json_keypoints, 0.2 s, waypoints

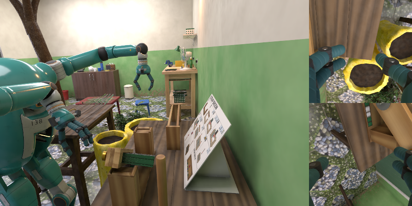R 416 -150 186, 49 -15 -86, 85 -13 51, 100, tips 0 -59 145, 12 58 146, -12 58 146. L 525 416 284, 0 0 -100, -99 -13 0, 46, tips 0 32 145, 12 -31 146, -12 -31 146. Base. Camera 824 -663 504, -21 94 -28, 98 20 -6
{"right": {"points": [356.7, -131.0, 289.2, 364.7, -141.6, 155.8, 466.4, -157.5, 216.7], "thumb": [0.0, -58.7, 145.5], "index": [11.5, 57.8, 146.4], "middle": [-11.5, 58.2, 146.5]}, "left": {"points": [525.0, 416.2, 403.7, 492.0, 411.5, 283.8, 557.2, 420.1, 283.6], "thumb": [0.0, 32.0, 145.1], "index": [11.5, -30.9, 146.4], "middle": [-11.5, -31.0, 146.1]}, "base": [0.0, 0.0, 0.000]}

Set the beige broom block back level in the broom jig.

{"right": {"points": [351.7, -118.4, 262.5, 376.8, -135.3, 131.9, 471.1, -138.7, 205.2], "thumb": [0.0, -59.0, 146.1], "index": [11.5, 57.3, 146.9], "middle": [-11.5, 58.3, 146.4]}, "left": {"points": [532.2, 424.3, 403.4, 500.2, 417.7, 283.3, 564.7, 431.6, 283.5], "thumb": [0.0, 32.1, 145.0], "index": [11.5, -31.6, 146.3], "middle": [-11.5, -31.1, 146.1]}}
